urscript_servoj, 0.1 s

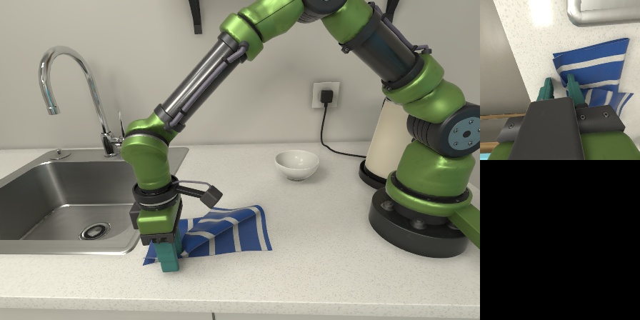R joints -4 44 11 88 -26 57 -3, 473 98 16, 0 0 -100, 12 -99 0, 30. Camera 314 435 373, 7 -89 -44, -100 -5 -5
servoj([-0.0676, 0.7731, 0.1983, 1.5405, -0.4533, 0.9934, -0.0439])
rq_move(173)

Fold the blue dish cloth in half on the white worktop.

servoj([-0.0725, 0.7799, 0.1981, 1.5377, -0.4517, 0.9884, -0.0377])
